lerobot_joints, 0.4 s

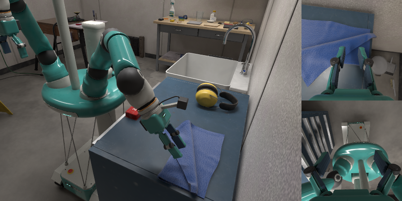R joints -51 30 69 -13 97 51, 366 66 228, 0 0 -100, 0 -100 0, 96. L joints 45 29 59 -50 56 66, 388 770 86, -5 63 -78, 100 9 1, 30. Torso joints 537. Camera 776 876 491, -76 -38 -53, -46 89 2
{"right_j1.pos": -51.0, "right_j2.pos": 29.9, "right_j3.pos": 69.2, "right_j4.pos": -12.5, "right_j5.pos": 96.7, "right_j6.pos": 51.2, "right_grip.pos": 100, "left_j1.pos": 45.1, "left_j2.pos": 29.4, "left_j3.pos": 59.1, "left_j4.pos": -50.3, "left_j5.pos": 56.2, "left_j6.pos": 66.2, "left_grip.pos": 31, "t1.pos": 536.6}

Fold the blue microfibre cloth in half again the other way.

{"right_j1.pos": -51.0, "right_j2.pos": 29.9, "right_j3.pos": 69.2, "right_j4.pos": -12.5, "right_j5.pos": 96.6, "right_j6.pos": 51.2, "right_grip.pos": 100, "left_j1.pos": 43.0, "left_j2.pos": 23.9, "left_j3.pos": 69.9, "left_j4.pos": -56.3, "left_j5.pos": 65.5, "left_j6.pos": 87.2, "left_grip.pos": 31, "t1.pos": 536.6}
